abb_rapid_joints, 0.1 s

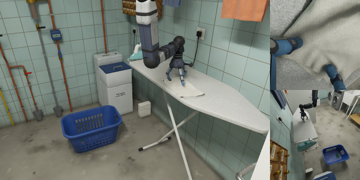R joints -8 2 107 0 -108 -146, 305 43 895, 0 0 -100, -90 44 0, 60, tips 0 -38 146, 114 0 130, 0 39 146, -114 0 129. Torso joints 667. Base. Camera -662 -754 1466, 54 70 -47, 79 -62 -2
MoveAbsJ [-8.1,1.7,106.5,0.2,-108.3,-146.0], vmax, fine, tool0;
g_MoveTo 60.2;
Set_thumb [0.0,-37.6,146.4];
Set_index [114.2,-0.2,129.6];
Set_middle [0.0,38.5,146.4];
Set_ring [-114.1,0.3,129.3];
Set_torso [666.6];
Set_base [0.0,0.0,0.0];

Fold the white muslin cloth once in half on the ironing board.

MoveAbsJ [-7.3,3.2,104.7,-0.1,-107.9,-146.5], vmax, fine, tool0;
g_MoveTo 66.2;
Set_thumb [0.0,-39.1,146.4];
Set_index [114.5,-0.2,129.4];
Set_middle [-0.1,43.8,146.4];
Set_ring [-114.2,0.3,129.2];
Set_base [0.0,0.2,0.0];
